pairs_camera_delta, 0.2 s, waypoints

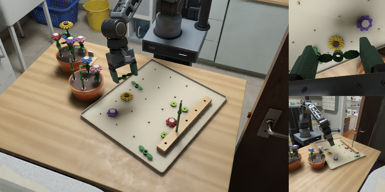R -76 -80 1121, 18 87 45, -83 38 -40, 73. Base. Camera 898, 2 -70 -71

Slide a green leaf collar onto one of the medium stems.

position x=-32 y=-15 z=-15 rotation rx=-0.1 ry=+6.0 rz=+6.0 grip=-3 | base forward=+0 left=+0 turn_left=+0.0
